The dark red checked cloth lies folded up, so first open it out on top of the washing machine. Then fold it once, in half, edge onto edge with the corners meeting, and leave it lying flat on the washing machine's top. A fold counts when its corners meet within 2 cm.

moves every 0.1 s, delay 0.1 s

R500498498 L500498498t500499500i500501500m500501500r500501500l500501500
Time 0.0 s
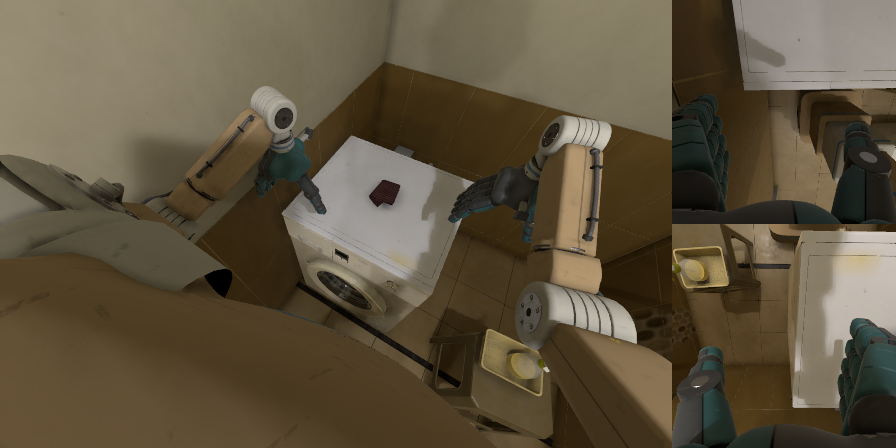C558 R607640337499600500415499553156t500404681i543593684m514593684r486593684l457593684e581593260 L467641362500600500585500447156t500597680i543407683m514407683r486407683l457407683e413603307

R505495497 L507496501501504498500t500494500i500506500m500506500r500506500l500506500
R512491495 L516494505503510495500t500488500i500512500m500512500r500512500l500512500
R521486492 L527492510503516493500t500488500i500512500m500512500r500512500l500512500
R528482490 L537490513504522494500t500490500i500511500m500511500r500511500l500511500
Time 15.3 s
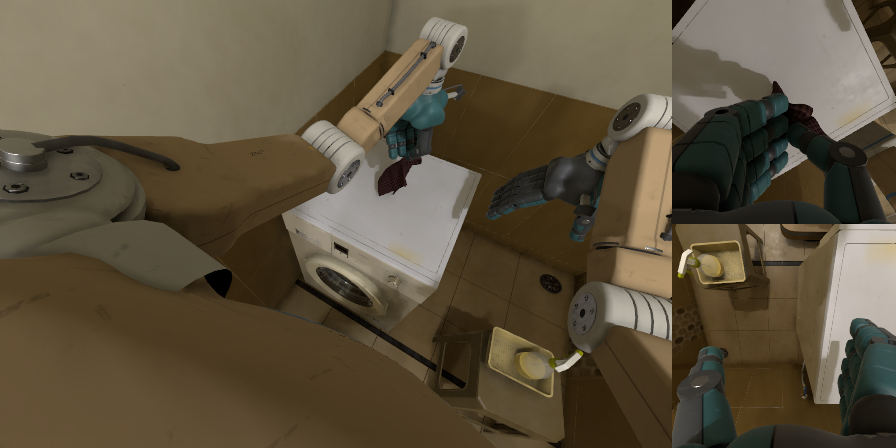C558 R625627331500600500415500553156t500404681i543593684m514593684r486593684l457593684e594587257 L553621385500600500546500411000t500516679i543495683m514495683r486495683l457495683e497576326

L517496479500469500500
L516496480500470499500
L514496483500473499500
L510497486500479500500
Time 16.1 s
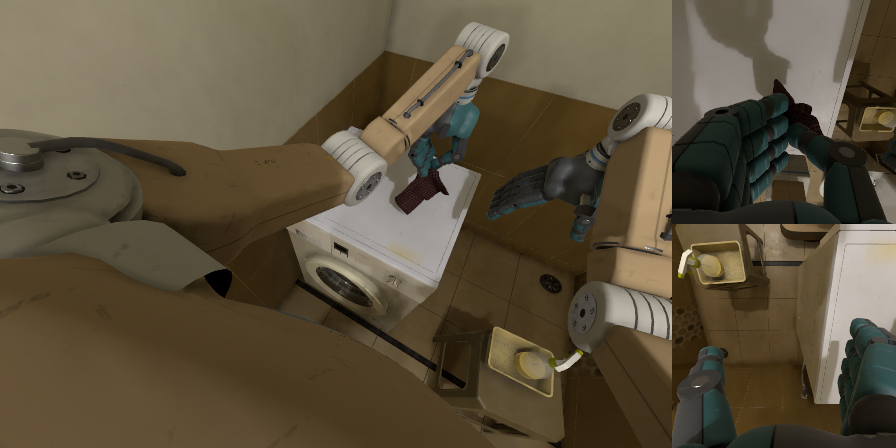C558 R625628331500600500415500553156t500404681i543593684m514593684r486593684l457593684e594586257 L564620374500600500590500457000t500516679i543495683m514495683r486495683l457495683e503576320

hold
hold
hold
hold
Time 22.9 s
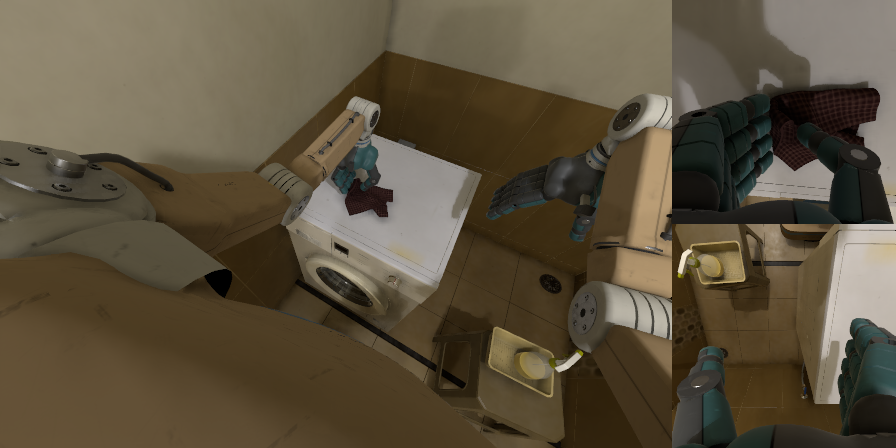C558 R625627331500600500415500553156t500404681i543593684m514593684r486593684l457593684e595586257 L516663394500600500592500461034t500532680i543471683m514471683r486471683l457471683e470596323

L524459488t500519500i500482500m500482500r500482500l500482500
L533460484t500520500i500482500m500482500r500482500l500482500
L534465484t500520500i500483500m500483500r500483500l500483500
L528473487
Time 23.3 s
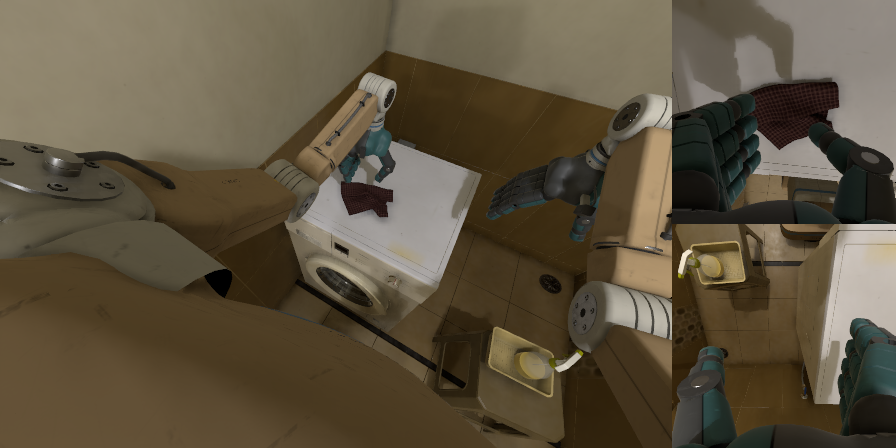C558 R625627331500600500415500553156t500404681i543593684m514593684r486593684l457593684e595586257 L525647390501600501592500461072t500549680i543451684m514451684r486451684l457451684e475594324

L519481491
L508490494
L501496497
hold
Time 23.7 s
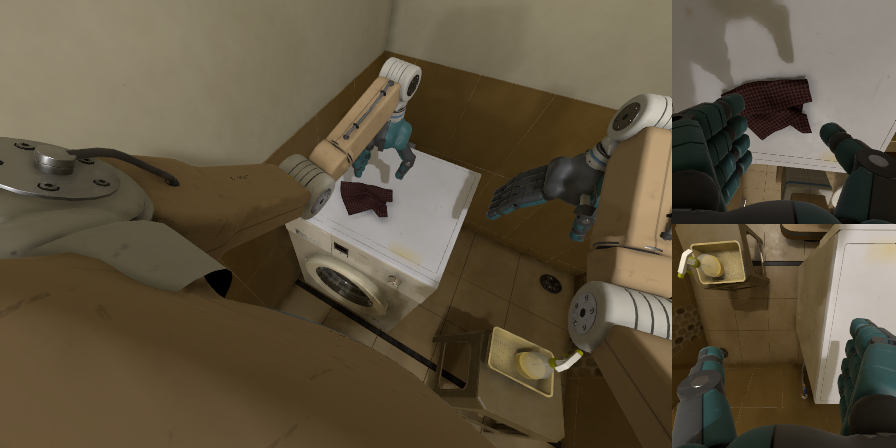C558 R625627331500600500415500553156t500404681i543593684m514593684r486593684l457593684e594586257 L534639386500600501592500461096t500562680i543440684m514440684r486440684l457440684e482591323

hold
L495503497500509500500t500497500i500503500m500503500r500503500l500503500
L491509494501519500500t500491500i500508500m500508500r500508500l500508500
L486515492502527500500t500488500i500512500m500512500r500512500l500512500
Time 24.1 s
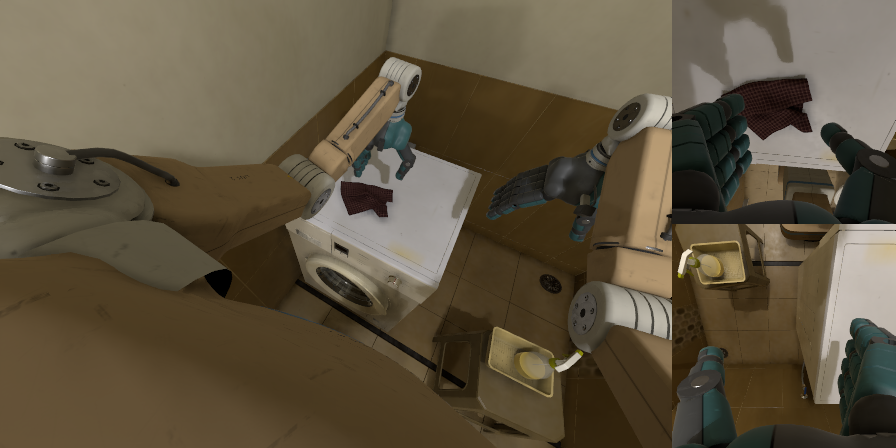C558 R625627331500600500415500553156t500404681i543593684m514593684r486593684l457593684e594586257 L534639386500600500590500456097t500563680i543441684m514441684r486441684l457441684e481592323

L484518491502532500500t500488500i500512500m500512500r500512500l500512500
L482520491502534500500t500488500i500512500m500512500r500512500l500512500
L482520492503536501500t500488500i500512500m500512500r500512500l500512500
L483520492503536501500t500488500i500512500m500512500r500512500l500512500
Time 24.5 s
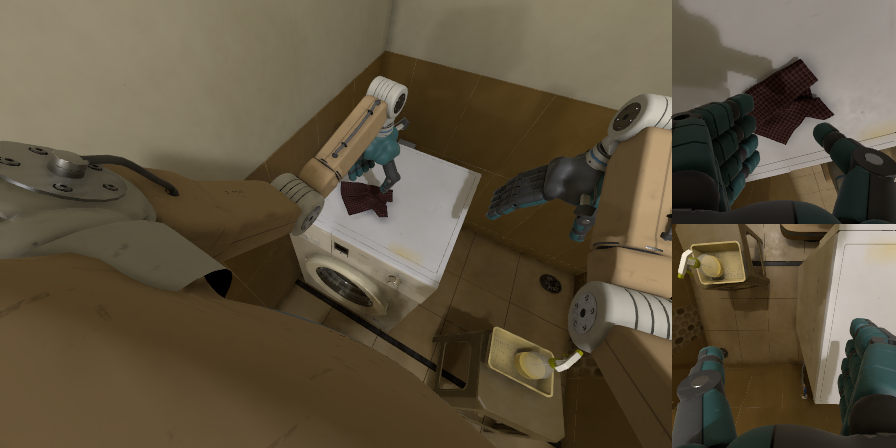C558 R625627331500600500415500553156t500404681i543593684m514593684r486593684l457593684e594586257 L527648383501600503560502420071t500551680i543454684m514454684r486454684l457454684e475600318

L484520491503535501500t500488500i500512500m500512500r500512500l500512500
L483519491503534502500t500488500i500513500m500513500r500513500l500513500
L484518491502532502500t500488500i500513500m500513500r500513500l500513500
L488517493502525502500t500488500i500513500m500513500r500513500l500513500
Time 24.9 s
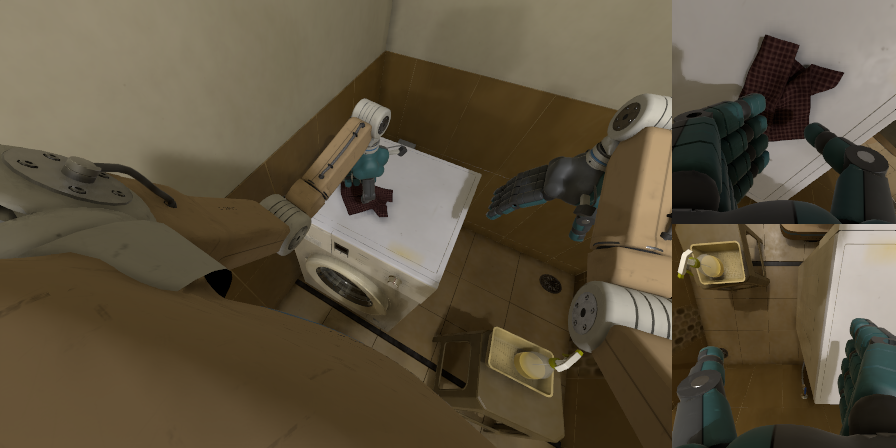C558 R625627331500600500415500553156t500404681i543593684m514593684r486593684l457593684e595586257 L520657380502600507509507401045t500539681i543469684m514469684r486469684l457469684e468607311

L491515495502518502500t500488500i500513500m500513500r500513500l500513500
L496514497501510501500t500488500i500506500m500506500r500506500l500506500
L498514498t500488500i500506500m500506500r500506500l500506500
L499513499500500500500t500496499i500503499m500503499r500503499l500503499
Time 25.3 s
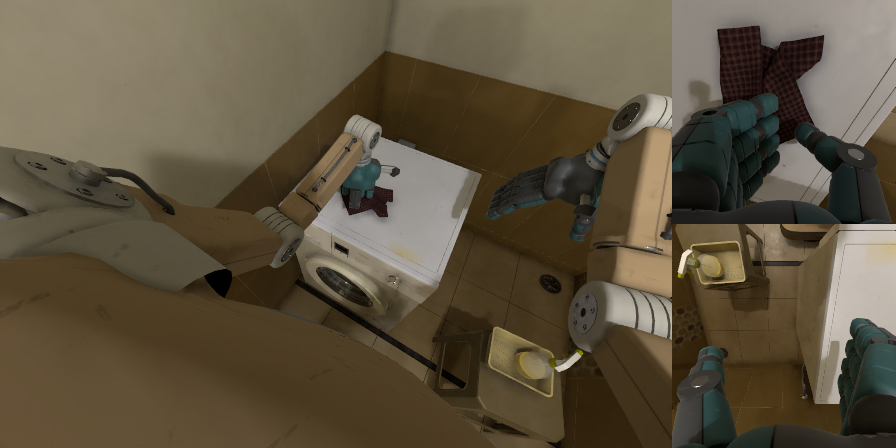C558 R625627331500600500415500553156t500404681i543593684m514593684r486593684l457593684e595586257 L516666379502600509479509403016t500525681i543483684m514483684r486483684l457483684e465611306

L499512499t500489496i500507498m500507498r500507498l500507498
L500506499t500496500i500501500m500501500r500501500l500501500
Lt500494498i500502499m500502499r500502499l500502499
Lt500490496i500504499m500504499r500504499l500504499
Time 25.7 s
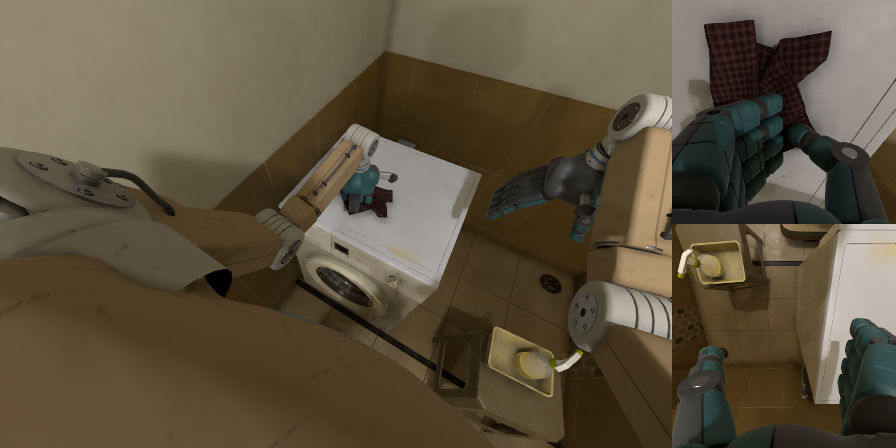C558 R625627331500600500415500553156t500404681i543593684m514593684r486593684l457593684e595586257 L516670379502600508480509403004t500518679i543488683m514488683r486488683l457488683e465611306

L499499498t500487495i500506498m500506498r500506498l500506498
Lt500491497i500504499m500504499r500504499l500504499
Lt500496499
Lt500500501
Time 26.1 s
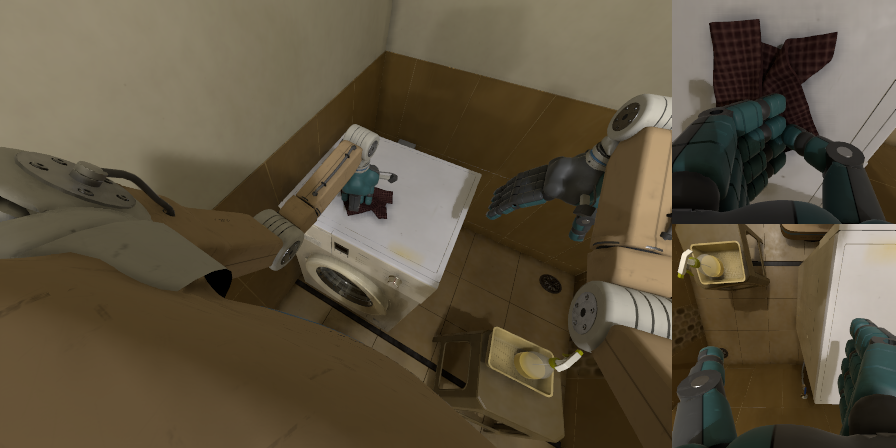C558 R625627331500600500415500553156t500404681i543593684m514593684r486593684l457593684e595586257 L516670378502600509480509402000t500510677i543492682m514492682r486492682l457492682e465611306

Lt500502502i500499501m500499501r500499501l500499501
L500499501t500519507i500482506m500482506r500482506l500482506
L501500503t500546509i500458508m500456506r500456506l500458508
L500500504t500567504i500437503m500437502r500437502l500437503
L499502503t500563499i500445499m500446499r500446499
L498506501t500564490i500459495m500461495r500465497l500467497
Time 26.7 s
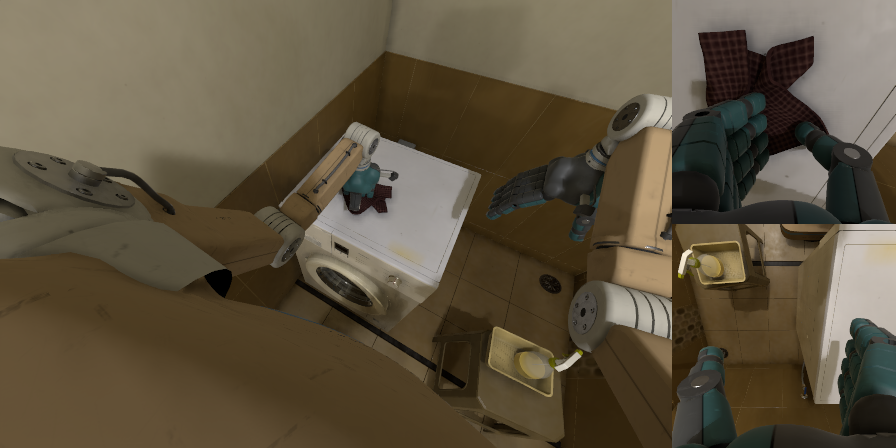C558 R625627331500600500415500553156t500404681i543593684m514593684r486593684l457593684e595586258 L517669381503600509479509403077t500547686i543444689m514444689r486444689l457444689e466610309

L498507501t500554484i500477495m500478495r500480496l500480496
L499505502t500542483i500489497m500489497r500489497l500489497
L500502503t500528487i500494498m500495498r500495498l500495498
L500499503t500505498m500498499r500498499l500498499
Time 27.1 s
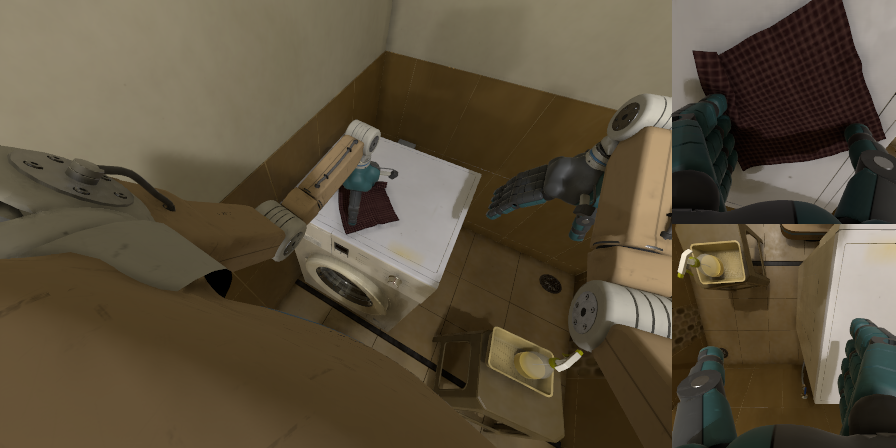C558 R625627331500600500415500553156t500404681i543593684m514593684r486593684l457593684e595586257 L517671382502600507480507402156t500604673i543416684m514416684r486416684l457416684e467608309

L500497503t500482509i500501500m500501500r500501500l500501500
L501497503t500470513i500503501m500503501r500503501l500503501
L501498503t500467512i500506502m500506502r500506502l500506502
L500500504t500490504i500499500m500499500r500499500l500499500
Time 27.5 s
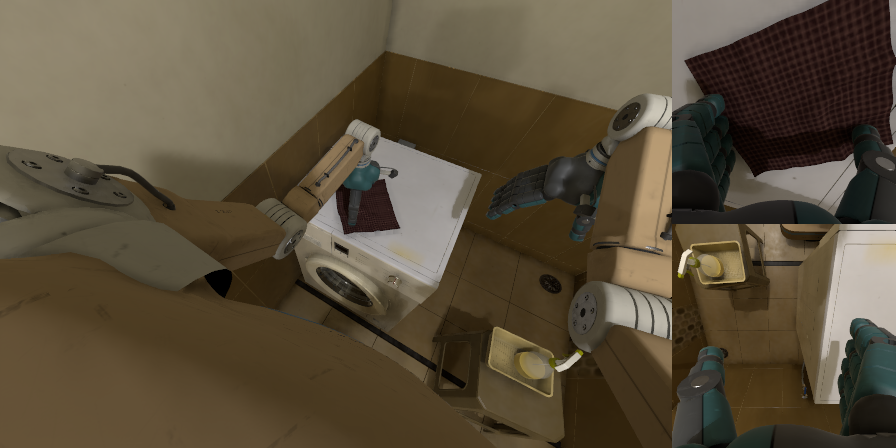C558 R625627331500600500415500553156t500404681i543593684m514593684r486593684l457593684e595586257 L517670384502600508480508402153t500595678i543416684m514416684r486416684l457416684e468607312

L500501504t500494502i500499499m500499499r500499499l500499499
L499502504t500501499i500497498m500497498r500497498l500497498
L499501504i500498499m500498499r500498499l500498499
L499501504t500498500
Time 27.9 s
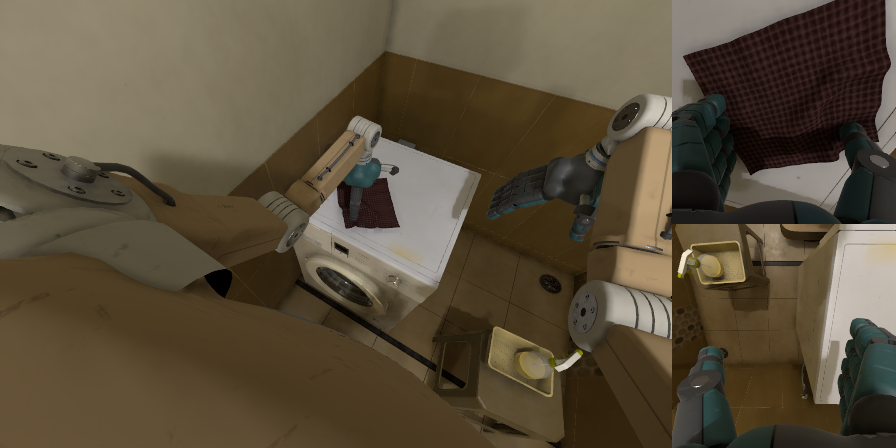C558 R625628331500600500415500553156t500404681i543593684m514593684r486593684l457593684e595586257 L518670386502600506480507402147t500590680i543416684m514416684r486416684l457416684e468606313

L500501504
L500501504
L500500504t500496502
L500500504
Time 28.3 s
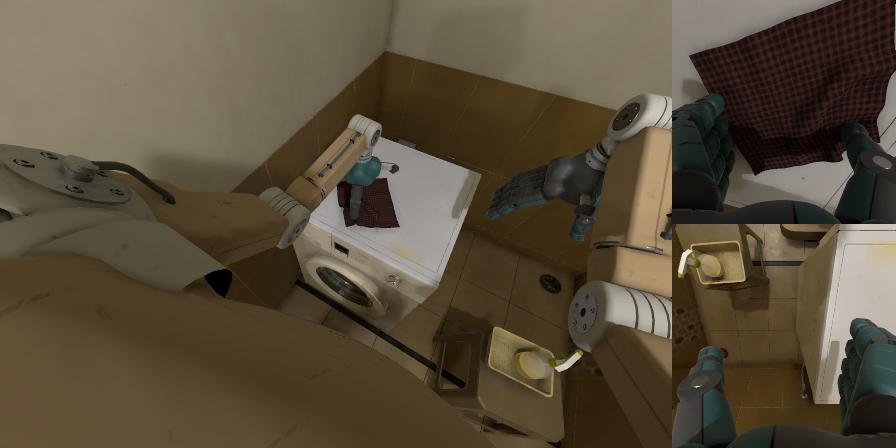C558 R625627331500600500415500553156t500404681i543593684m514593684r486593684l457593684e595586257 L518670388502600507480507402150t500591679i543415683m514415683r486415683l457415683e469604315

L500501503t500495502
L499501501
Lt500494502
hold
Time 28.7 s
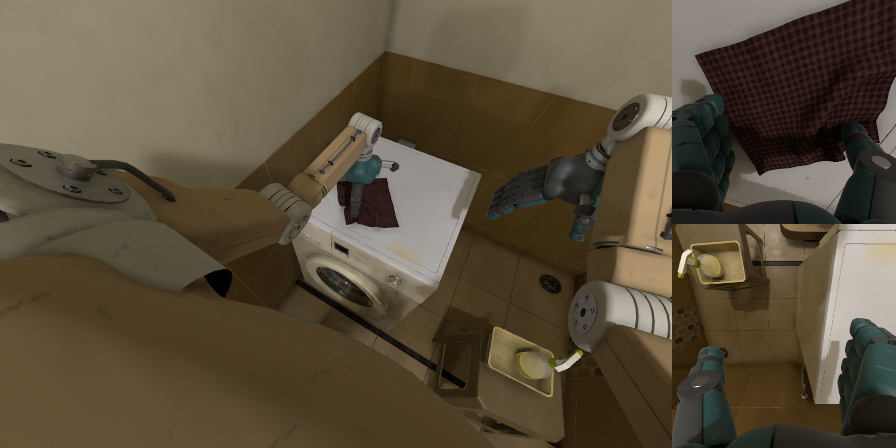C558 R625627331500600500415500553156t500404681i543593684m514593684r486593684l457593684e595586257 L518670389502600507480507402149t500590680i543415683m514415683r486415683l457415683e470603316

L499501499
L499499499t500495502
L499489499t500495502
L498478499502498500500
L500470500501489499500t500499500
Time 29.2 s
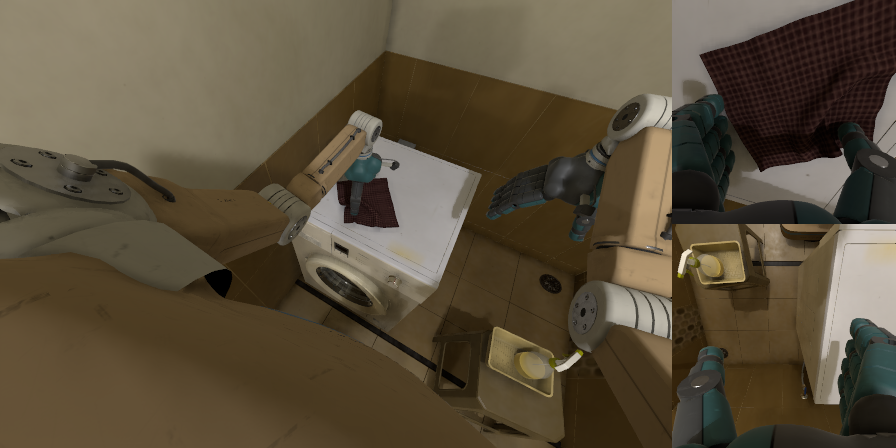C558 R625628331500600500415500553156t500404681i543593684m514593684r486593684l457593684e595586257 L518667389502600508480508402145t500586681i543415683m514415683r486415683l457415683e469603316

L502470501499478498500t500502499
L503475502498471498500t500503499
L503481503497468498500
L503483504497467498500
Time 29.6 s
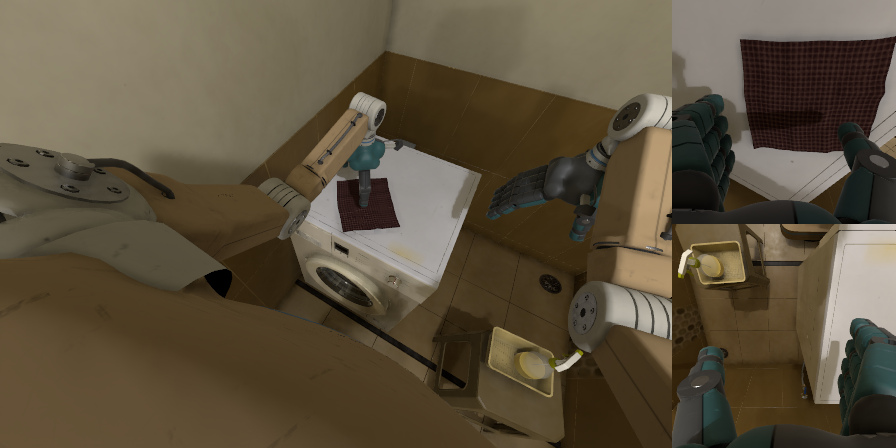C558 R625627331500600500415500553156t500404681i543593684m514593684r486593684l457593684e595586257 L520656391502600507515507401146t500587681i543415683m514415683r486415683l457415683e469601318

L503483503498467499500
L504483502498467499500
L503483502498467499500
L503483503499467499500
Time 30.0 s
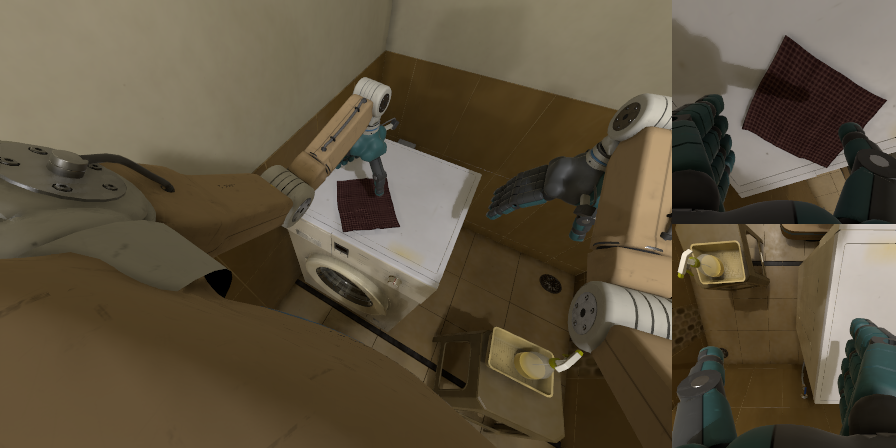C558 R625627331500600500415500553156t500404681i543593684m514593684r486593684l457593684e595586257 L521650392501600504562503422147t500587681i543415683m514415683r486415683l457415683e471597322

L503483503499467499500
L503484503498468499500
L503484503498468499500
L503484502499469499500
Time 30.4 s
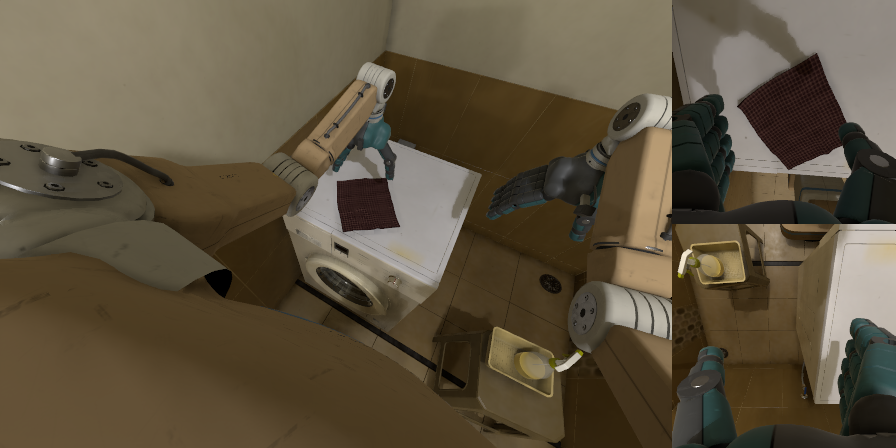C558 R625627331500600500415500553156t500404681i543593684m514593684r486593684l457593684e595586257 L523643394501600502593500463147t500588681i543415683m514415683r486415683l457415683e473592326

L503485501499471500500
L502488501499477500500
L501491500499485500500
L500494499499493500500
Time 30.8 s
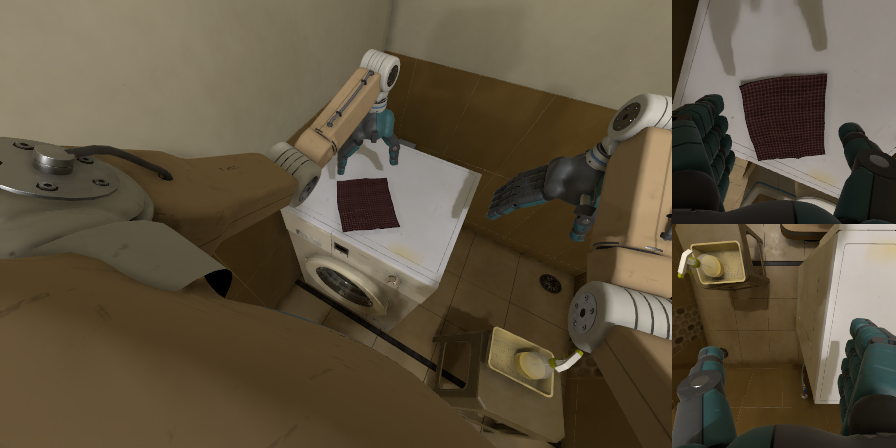C558 R625627331500600500415500553156t500404681i543593684m514593684r486593684l457593684e594586257 L524638396500600501600500502147t500588681i543415683m514415683r486415683l457415683e475588329

hold
hold
L499499499
R499503498e501499505 L499503499e505499503
R500511498e501507505 L500511498e505507503
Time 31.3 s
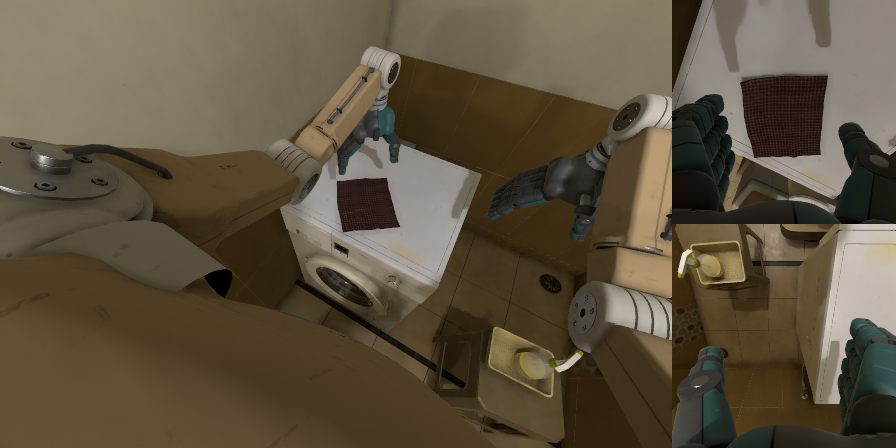C558 R625627331500600500415500553156t500404681i543593684m514593684r486593684l457593684e595587257 L524637396500600500600500505147t500588681i543415683m514415683r486415683l457415683e476588330

R500519498e501514505 L500519498e505514502
R500523499e500517504 L500523498e504517502
R499524499e500517504 L499523498e504517502
R499521498e500516504 L499520498e504516502
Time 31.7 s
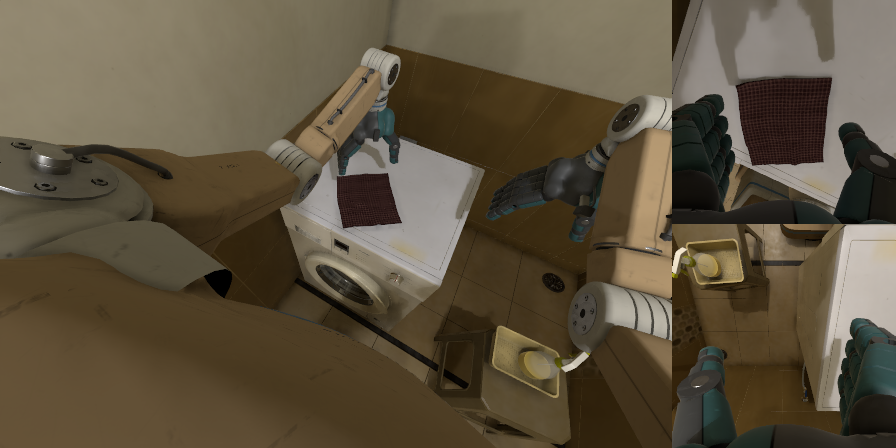C558 R625628331500600500415500553156t500404681i543593684m514593684r486593684l457593684e594587257 L524638396500600500600500505147t500588681i543415683m514415683r486415683l457415683e476587329

R499514498e501514505 L499514498e504514504
R499505498e502506505 L499506498e505506504
hold
hold
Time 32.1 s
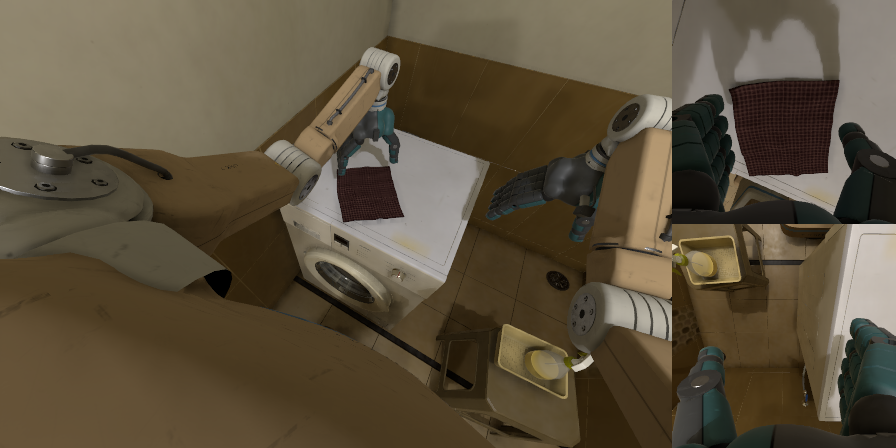C558 R625627330500600500415500553156t500404681i543593684m514593684r486593684l457593684e594586256 L524637396500600500600500505147t500588681i543415683m514415683r486415683l457415683e475587329

hold
L500499498
Lt500499500i500502500m500502500r500502500l500502500
L500500500501506500500t500493500i500508500m500508500r500508500l500508500
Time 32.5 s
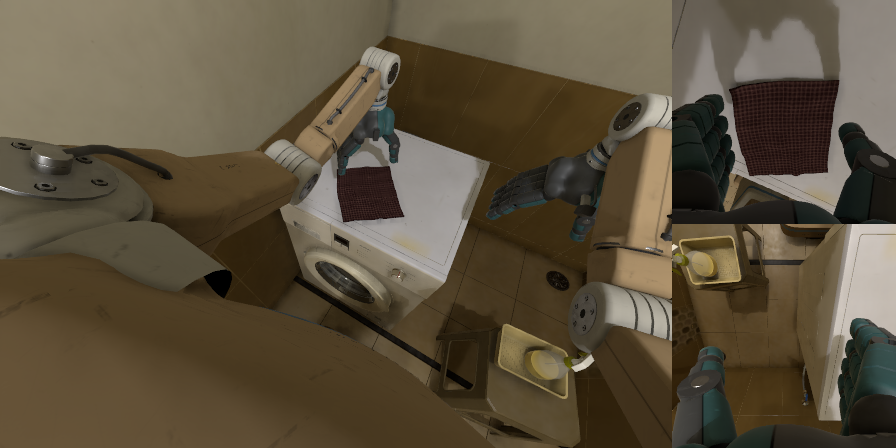C558 R625627330500600500415500553156t500404681i543593684m514593684r486593684l457593684e595587257 L524637396500600500600500505147t500588681i543415683m514415683r486415683l457415683e475587330

L499501502501514500500t500489500i500512500m500512500r500512500l500512500
L499503504500522500500t500489500i500512500m500512500r500512500l500512500
L499504506500529500500t500490499i500512500m500512500r500512500l500512500
L500505507500532500500t500490499i500512500m500512500r500512500l500512500
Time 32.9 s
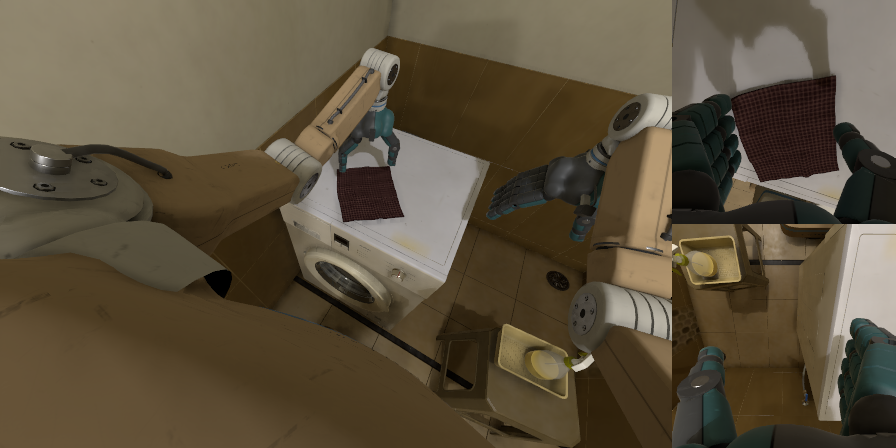C558 R625627331500600500415500553156t500404681i543593684m514593684r486593684l457593684e595586257 L524639397500600500599500485127t500579681i543426684m514426684r486426684l457426684e476586330

L499505506500532500500t500490499i500512500m500512500r500512500l500512500
L499505506500533500500t500489500i500512500m500512500r500512500l500512500
L499505506500533500500t500488500i500512500m500512500r500512500l500512500
L500505506501533499500t500488500i500512500m500512500r500512500l500512500
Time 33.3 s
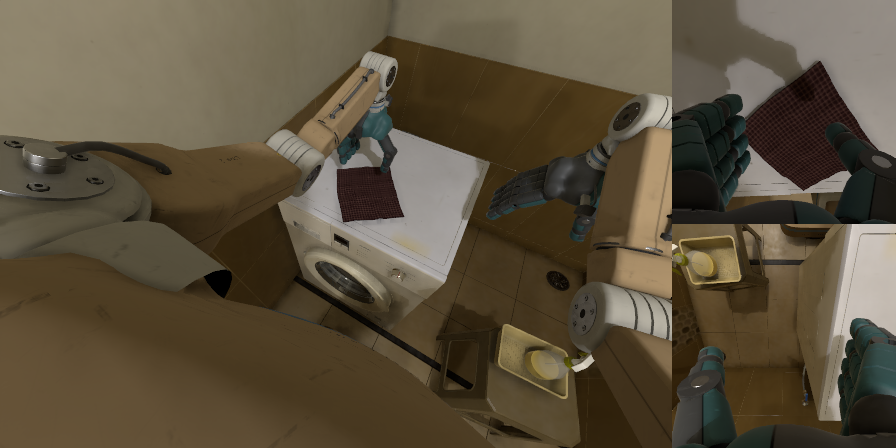C558 R625627330500600500415500553156t500404681i543593684m514593684r486593684l457593684e595587257 L524642401500600499575499434099t500567680i543442684m514442684r486442684l457442684e478582333

L499505506501532499500t500488500i500512500m500512500r500512500l500512500
L499504506501532500500t500488500i500512500m500512500r500512500l500512500
L499504505500531500500t500488500i500512500m500512500r500512500l500512500
L499506503500525500500t500488500i500512500m500512500r500512500l500512500
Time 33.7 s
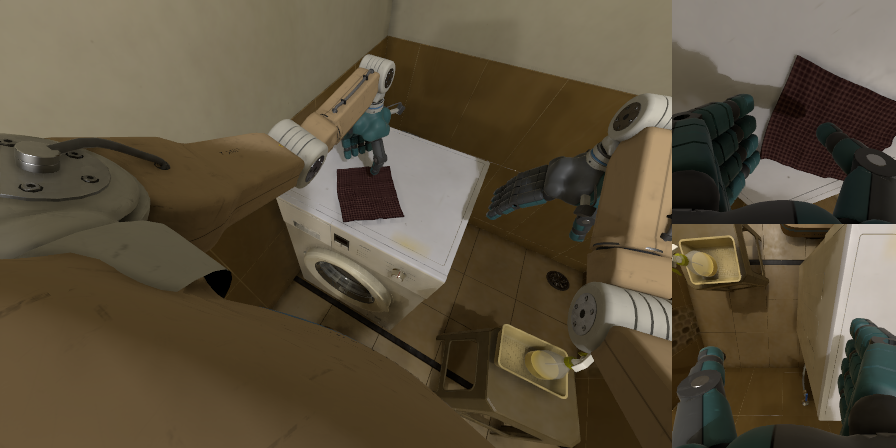C558 R625627330500600500415500553156t500404681i543593684m514593684r486593684l457593684e595587257 L524645405500600499540499408075t500556680i543454684m514454684r486454684l457454684e479579334

L499508501501518500500t500488500i500511500m500511500r500511500l500511500
L499510499501511500500t500488500i500505500m500505500r500505500l500505500
L499512497t500488500i500504500m500504500r500504500l500504500
L498512496t500495499i500503499m500503499r500503499l500503499
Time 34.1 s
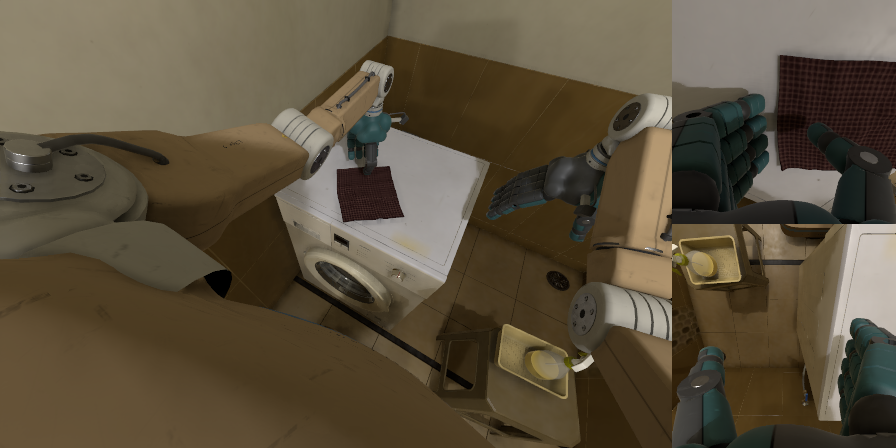C558 R625627330500600500415500553156t500404681i543593684m514593684r486593684l457593684e594587256 L524650407500600499511499401051t500543680i543467684m514467684r486467684l457467684e482575335

L498511496501500500500t500499500i500501500m500501500r500501500l500501500
L498506496t500496500i500501500m500501500r500501500l500501500
Lt500491498i500503499m500503499r500503499l500503499
Lt500499500i500501500m500501500r500501500l500501500
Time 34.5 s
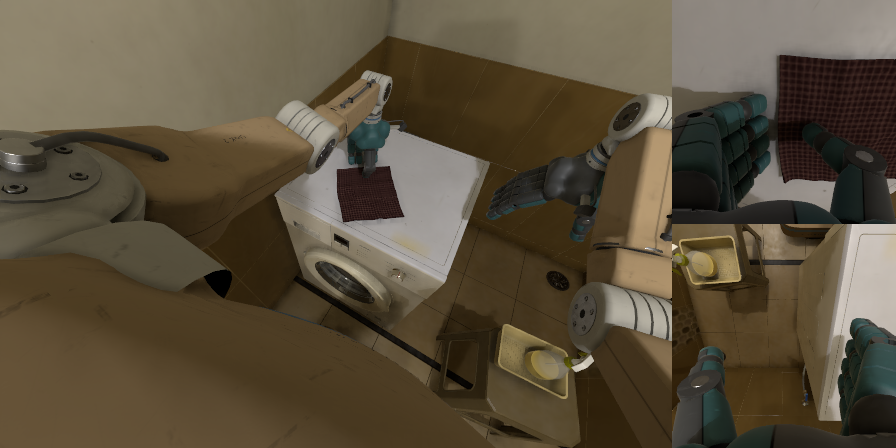C558 R625627330500600500415500553156t500404681i543593684m514593684r486593684l457593684e594587257 L524655407500600499510499401044t500538680i543469683m514469683r486469683l457469683e484572336

Lt500499500
Lt500493499i500503500m500503500r500503500l500503500
Lt500500501i500499500m500499500r500499500l500499500
L497500494t500500501
L497502494
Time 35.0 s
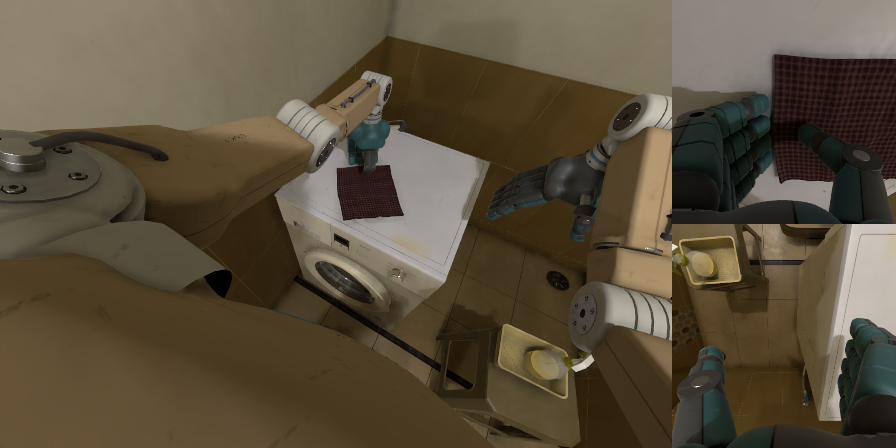C558 R625627331500600500415500553156t500404681i543593684m514593684r486593684l457593684e594586257 L524655407500600499510499401036t500533679i543470683m514470683r486470683l457470683e484572336

L497502494500500500500t500502501
R500499499
hold
Lt500503501
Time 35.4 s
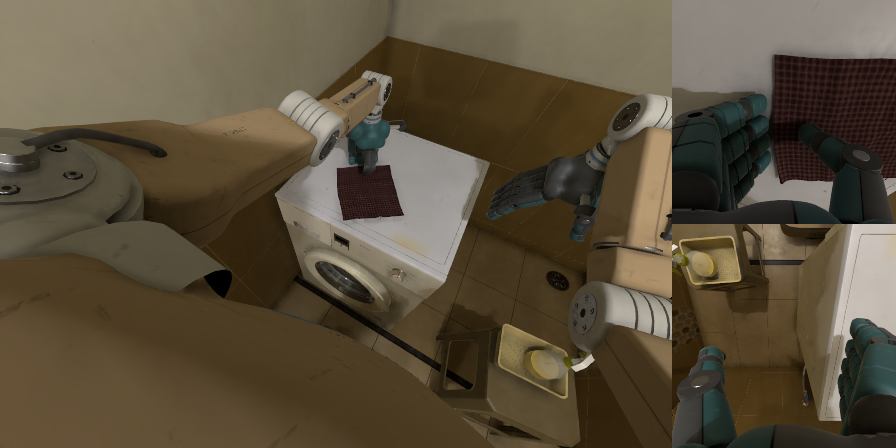C558 R625627331500600500415500553156t500404681i543593684m514593684r486593684l457593684e595586257 L524656408500600498510498401038t500533680i543469683m514469683r486469683l457469683e486568337

Lt500501501i500501500m500501500r500501500l500501500
Lt500497501i500504500m500504500r500504500l500504500
L497501494
Lt500496500i500504500m500504500r500504500l500504500
Lt500496500i500504500m500504500r500504500l500504500
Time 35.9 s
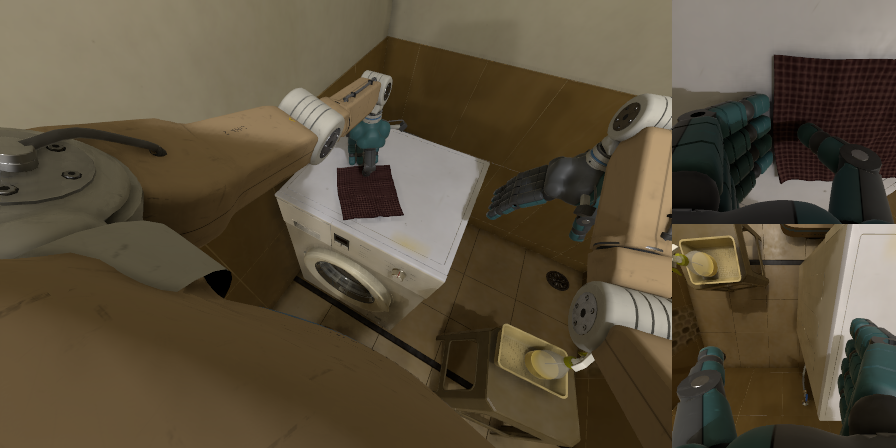C558 R625627331500600500415500553156t500404681i543593684m514593684r486593684l457593684e595586257 L524655408500600498510498401033t500531680i543472683m514472683r486472683l457472683e486568337

Lt500496500i500504500m500504500r500504500l500504500
L496501494i500504500m500504500r500504500l500504500
Lt500496500i500504500m500504500r500504500l500504500
Li500504500m500504500r500504500l500504500
Lt500497500i500504500m500504500r500504500l500504500
Lt500497500i500504500m500504500r500504500l500504500
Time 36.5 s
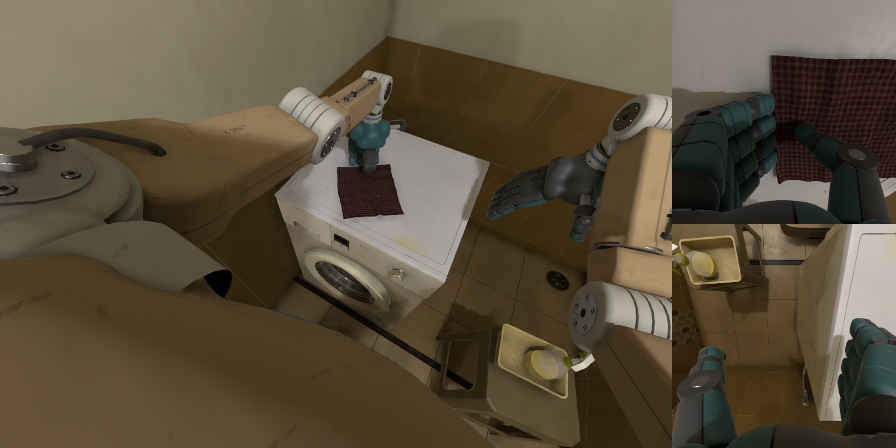C558 R625627331500600500415500553156t500404681i543593684m514593684r486593684l457593684e595586257 L525656408500600498510498401023t500527680i543479683m514479683r486479683l457479683e487567337

Li500504500m500504500r500504500l500504500
Lt500497500i500504500m500504500r500504500l500504500
Lt500497501i500504500m500504500r500504500l500504500
Li500504500m500504500r500504500l500504500
Lt500497501i500504500m500504500r500504500l500504500
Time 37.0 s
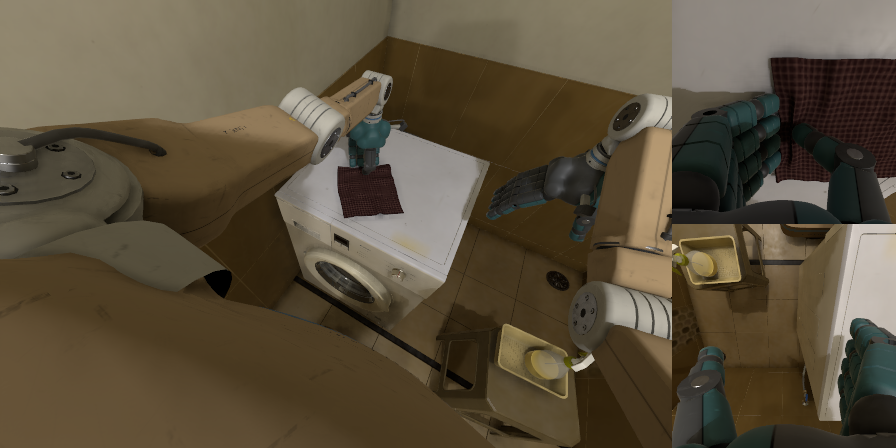C558 R625627331500600500415500553156t500404681i543593684m514593684r486593684l457593684e595586257 L525656408500600498510498401014t500524679i543484683m514484683r486484683l457484683e487567337

Lt500497500i500504500m500504500r500504500l500504500
Lt500496500i500504500m500504500r500504500l500504500
Li500504500m500504500r500504500l500504500
Li500504500m500504500r500504500l500504500
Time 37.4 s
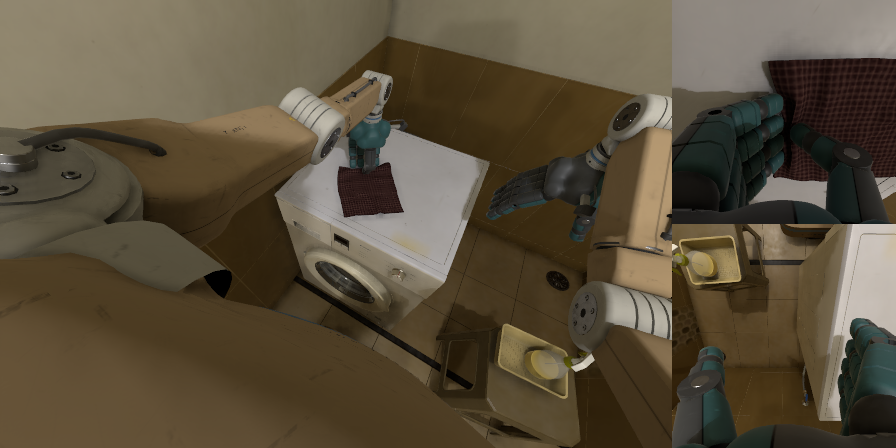C558 R625627331500600500415500553156t500404681i543593684m514593684r486593684l457593684e595586257 L525655408500600498510498401007t500522680i543489683m514489683r486489683l457489683e487567337

Lt500502501i500504500m500504500r500504500l500504500
Li500504500m500504500r500504500l500504500
Li500504500m500504500r500504500l500504500
Lt500493498i500503499m500503499r500503499l500503499
L496496491t500482493i500506497m500506497r500506497l500506497
L496490488501499500500t500473488i500510495m500510495r500510495l500510495
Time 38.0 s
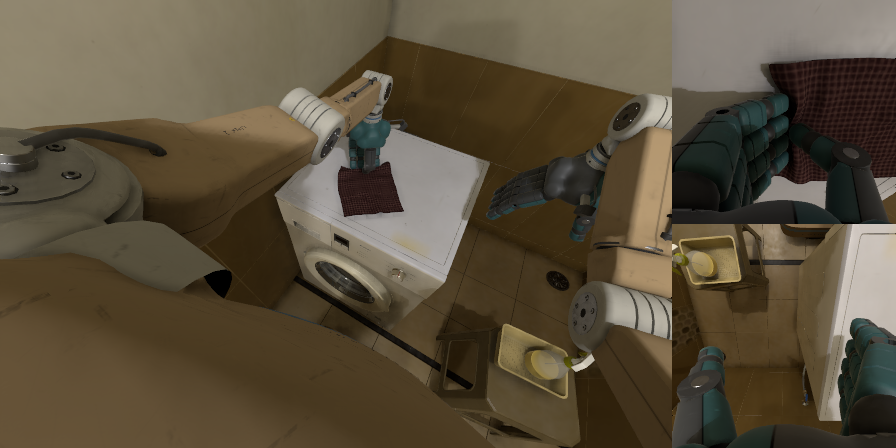C558 R625627331500600500415500553156t500404681i543593684m514593684r486593684l457593684e595586257 L525655408500600498510498401000t500520679i543495683m514495683r486495683l457495683e486567337

L497484487
L498479484501500499500
L500478481501500500500
L501483476
